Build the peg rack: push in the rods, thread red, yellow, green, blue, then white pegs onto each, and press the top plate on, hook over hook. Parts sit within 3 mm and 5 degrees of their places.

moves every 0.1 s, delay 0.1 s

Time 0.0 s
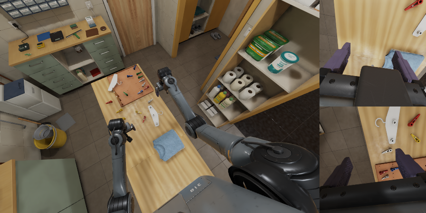C566 R511682364500600500414500448094e552636284 L447695287500600500586500552094e464648198

hold
B501501499
B504503498
B507505496
B511508493
B515511491
B519514489
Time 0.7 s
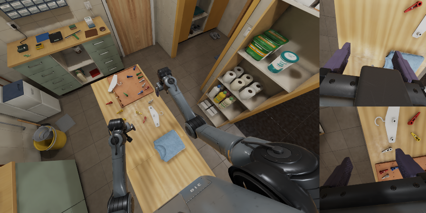C566 R506688361500600500414500449094e547643281 L442701284500600500586500551094e458654196

B522517487
B525519484
B528522482
B532524481
B535526479
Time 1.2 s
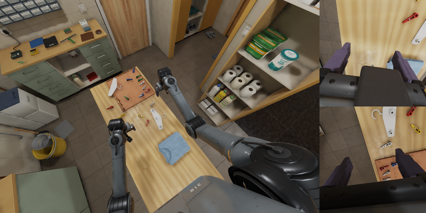C567 R506686363500600500414500449094e546641282 L441700286500600500586500551094e458653197

B538528477
B541530475
B543532474
B546534472
B548535471
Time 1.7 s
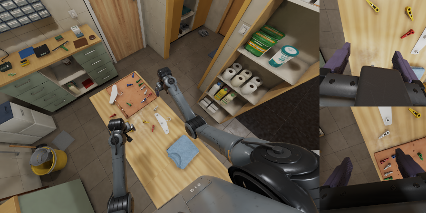C566 R504684369500600500414500449094e545639288 L439698292500600500586500551094e456651203

B550537470
B552538469
B554539467
B556540466
B557541466
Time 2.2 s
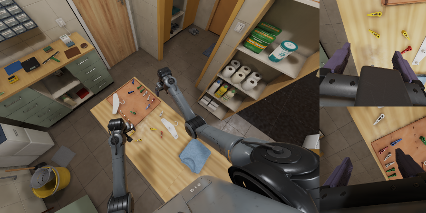C566 R507684362500600500414500450094e547639282 L442697286500600500586500550094e458650197

B558542465
B559543465
B559543464
B560543464
B560543464
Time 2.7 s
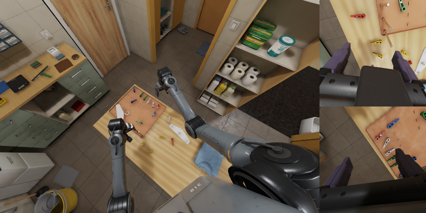C566 R507684363500600500413500451094e546638282 L441697288500600500587500549094e456650199

B560543464
B559543464
B558543465
B558542465
B557541466
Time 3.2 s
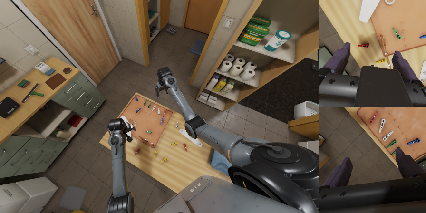C566 R505688366500600500413500450094e545642285 L439701290500600500587500550094e455654201

B556540467
B554539468
B552538468
B550537469
B548536471
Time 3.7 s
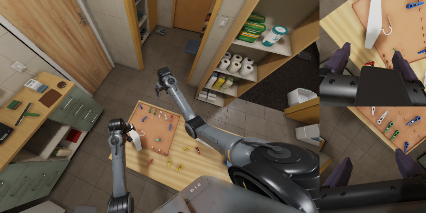C566 R506679366500600500413500450094e546634285 L441692290500600500587500550094e457645201

B546534473
B543532474
B540530475
B538528477
B535525479
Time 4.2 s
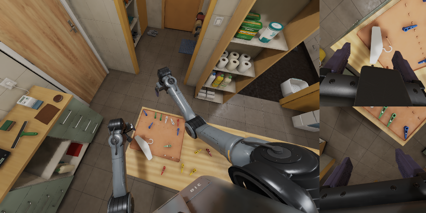C566 R505686365500600500414500450094e545640284 L440699289500600500586500550094e456652200

B532523481
B528521483
B525519485
B521517487
B518514489
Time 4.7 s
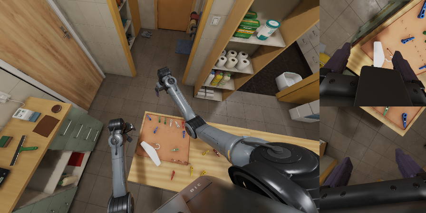C566 R507686360500600500413500450094e546641280 L441699284500600500587500550094e456652196

B515511491
B511508493
B507505495
B503503498
hold
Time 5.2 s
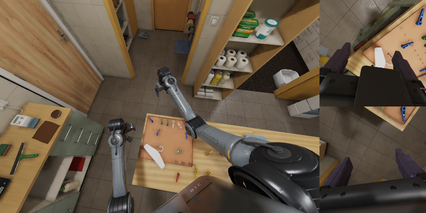C566 R507684363500600500414500449094e547638282 L442697286500600500586500551094e459650198

hold
hold
hold
hold
R500500500500500500460
R500500500500500500460
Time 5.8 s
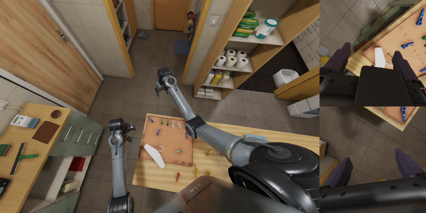C566 R507684363500600500414500449094e547638282 L442697286500600500586500551094e459650198

R500500500500500500460
R500500500500500500460
R500499500500500500460
R500499500500500500470
R500500500
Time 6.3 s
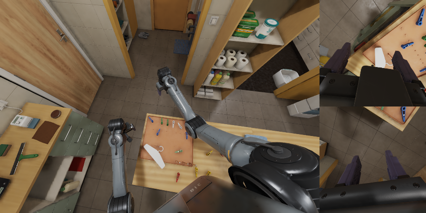C566 R507683363500600500414500449054e547638282 L442697286500600500586500551094e459650198

hold
hold
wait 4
R501500501501499499500
R504499503503496498500
R508499504505492497500
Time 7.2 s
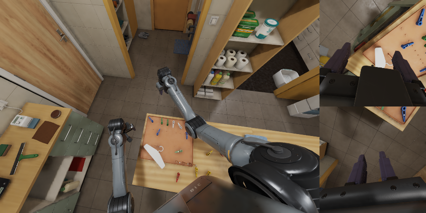C566 R507683363500600500414500449030e548638283 L442697286500600500586500551094e459650198

R511499505507489495500
R513499506509485493500
R513498505510480491500
R513499501511475489500
R511501496511471488500
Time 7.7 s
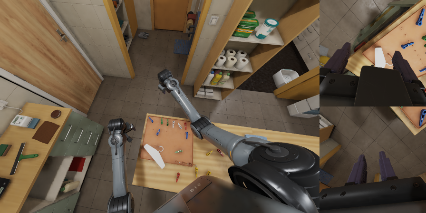C566 R512683366508599514427516433030e557640282 L442697286500600500586500551094e459650198

R508505489510467486500
R505510481509463484500
R504515471507460482500
R503521459504457481500e548497491
R504527446501455481500e548495487
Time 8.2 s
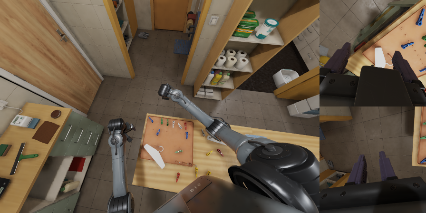C566 R517686357517588544496545411030e580642280 L442697286500600500586500551094e459650198

R508534426498448479500e553490486
R517538413495448479500e554485488
R522534411493453482500e549482491
R528530406490455484500e545479491
R535526401488457486500e542477491
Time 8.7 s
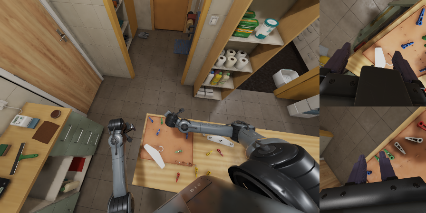C566 R523703319505587549579527445030e606635274 L442697286500600500586500551094e459650198

R541518401486461488500e538476491
R544509405485465489500e534475492
R545501410485468491500e530474493
R544495418485472493500e526475494
R541490428486477495500e522477496
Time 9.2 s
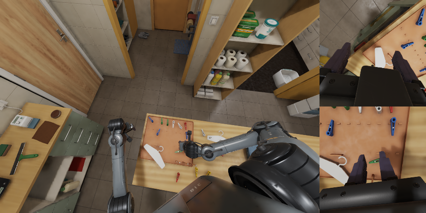C566 R546711266497597525599500510030e626621271 L442697286500600500586500551094e459650198

R536487441488482496500e518480497
R529486453489486497500
R522488464491489498500
R515491477495493498500
R507495488497497499500
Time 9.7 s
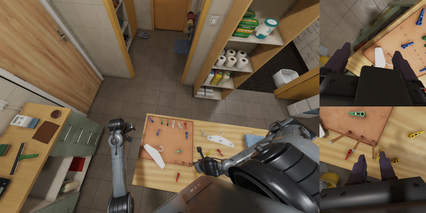C566 R564705235499600502590500543030e635610270 L442697286500600500586500551094e459650198

R502499496499499500500
hold
hold
hold
R497512500
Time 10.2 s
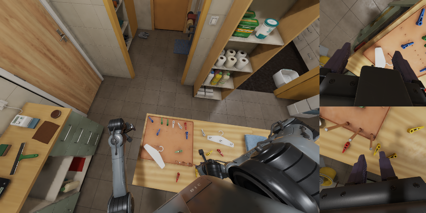C566 R566703232500600500589500546030e636609270 L442697286500600500586500551094e459650198

R495525500
R496535500
R498540500
R499535499
R500524499
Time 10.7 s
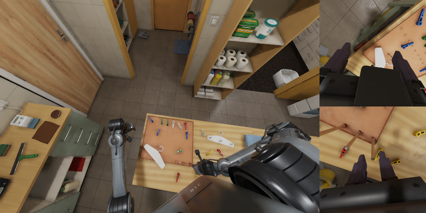C566 R564718232500600500589500546030e633616267 L442697286500600500586500551094e459650198

R501512501
R500504501
hold
hold
R500499500500500500470
hold
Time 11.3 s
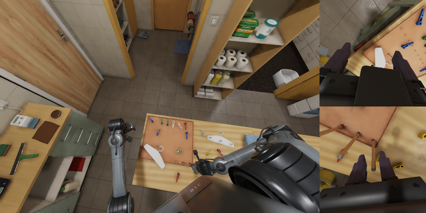C566 R564725232500600500589500546030e631619266 L442697286500600500586500551094e459650198

hold
hold
hold
hold
hold
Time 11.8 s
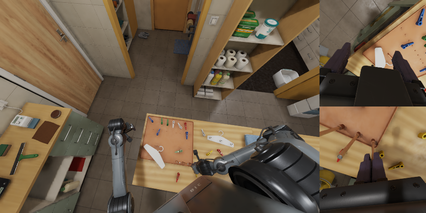C566 R564724232500600500589500546007e631619266 L442697286500600500586500551094e459650198

hold
R500493499
R500485500
R500477500
R501474500500501500500
R509478503500504500500
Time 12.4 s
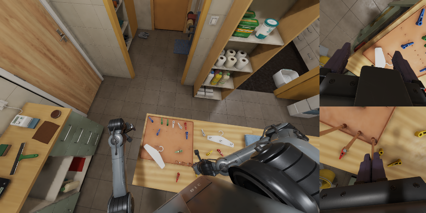C566 R564717232500600500589500545007e633616267 L442697286500600500586500551094e459650198

R520486508500509500500
R537494515500516500500
R550499519500522500500
R557501522500525500500
R558500523500526500500
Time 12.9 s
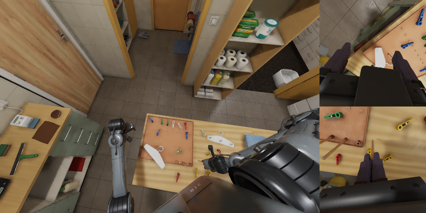C566 R580712238500600500597500523007e640600273 L442697286500600500586500551094e459650198

R558500522500527500500
R558501522500527500500
R558501523500526500500
R558500523500526500500
R558500522500526500500
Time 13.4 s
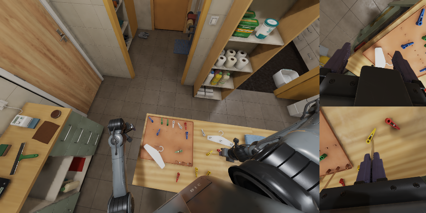C566 R615712252500600500595500468007e642578281 L442697286500600500586500551094e459650198

R558500522500526500500
R558500522500527499500
R558500522500526499500
R557501522500526500500
R553500521500525500500
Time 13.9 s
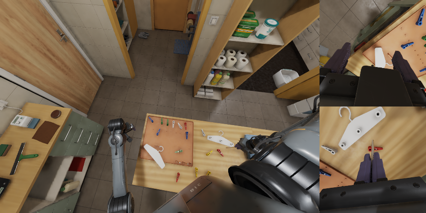C566 R647712264500600500568500426007e642570284 L442697286500600500586500551094e459650198

R542500516500519500500
R529500511500513499500
R514500505500507499500
R504500502
hold
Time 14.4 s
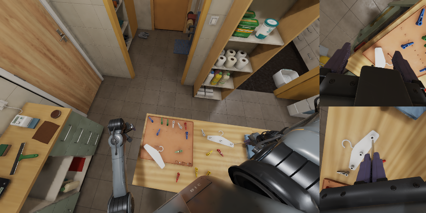C566 R664712270500600500545500411007e642571283 L442697286500600500586500551094e459650198

hold
hold
R501505501
R501510502
R500512502
R500510501
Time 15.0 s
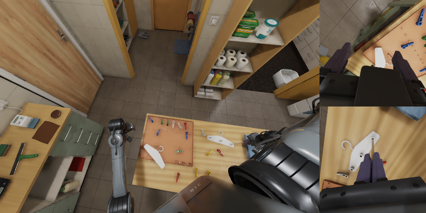C566 R664715271500600500546500411007e642573282 L442697286500600500586500551094e459650198

R500505501
R500502501
hold
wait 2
R500501500
R500503500
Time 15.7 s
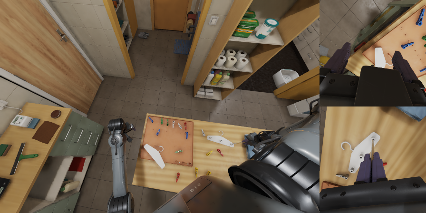C566 R664718271500600500546500411007e642576281 L442697286500600500586500551094e459650198

R500505500
R500505500
R500505499
R500506499
R500506500
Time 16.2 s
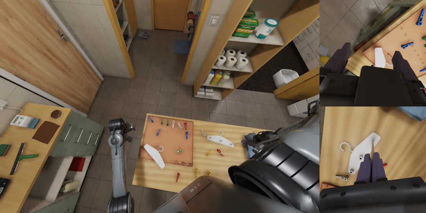C566 R664720271500600500546500411007e643578280 L442697286500600500586500551094e459650198

R500505500
R500505500
R500505500
R500505500
R500505500
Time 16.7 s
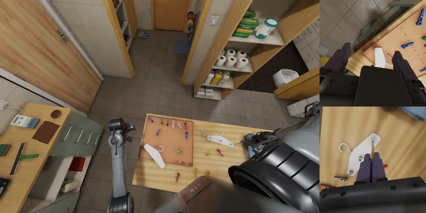C566 R664723271500600500546500411007e643581279 L442697286500600500586500551094e459650198

R500505500
R500507500
hold
R499508500
hold
hold
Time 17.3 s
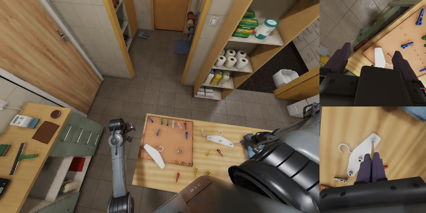C566 R664724271500600500546500411007e643582279 L442697286500600500586500551094e459650198

R499504500500500500523
R499501500
hold
R499500500
hold
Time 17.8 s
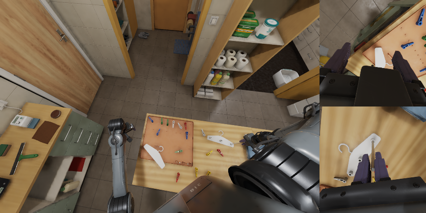C566 R664724271500600500546500411014e643582279 L442697286500600500586500551094e459650198

hold
hold
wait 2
R500488499
R498475499500499500500
R489467497501493500500
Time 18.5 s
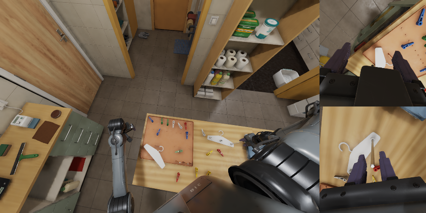C566 R664720271500600500546500411030e643580280 L442697286500600500586500551094e459650198

R475468492500485500500
R459481486500476500500
R447495483500469500500
R441501480500466500500
R442500481500466500500
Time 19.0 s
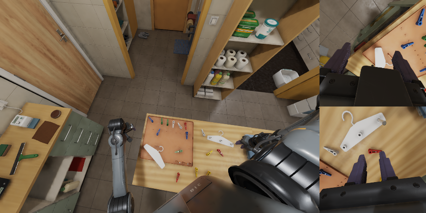C566 R644710265500600500578500437030e641567285 L442697286500600500586500551094e459650198

R442500481499466500500
R442501481499465501500
R442500481500465501500
R442500481500466500500
R441500481500466500500
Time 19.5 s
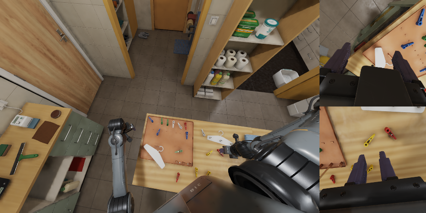C566 R612709254500600500600500498030e642573283 L442697286500600500586500551094e459650198

R442500481500465501500
R443500481500465500500
R442501481500466500500
R441501481500466500500
R442500481500466500500e484550487
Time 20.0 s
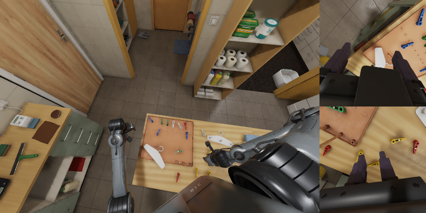C566 R580710244500600500580500560030e641593276 L442697286500600500586500551094e459650198

R443500481499466500500
R446500483500468500500
R458500487500475500500
R472500490500483500500
R488500495500492500500
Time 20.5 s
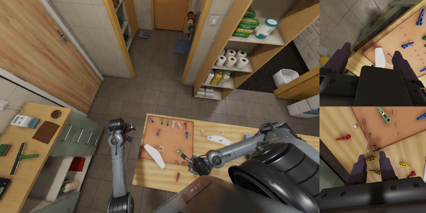C566 R552709235500600500535500594030e629619269 L442697286500600500586500551094e459650198

R496500499
hold
hold
R501509499
R501518499
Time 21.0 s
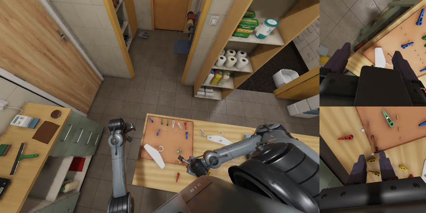C566 R550710234500600500531500595030e627622268 L442697286500600500586500551094e459650198

R500525500
R499530500e492509498
R500526500
R500518499
R500509500500499501500
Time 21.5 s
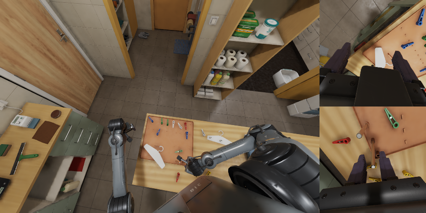C566 R550724234500600500531500595030e622626269 L442697286500600500586500551094e459650198

hold
hold
hold
R500500500500500500470
hold
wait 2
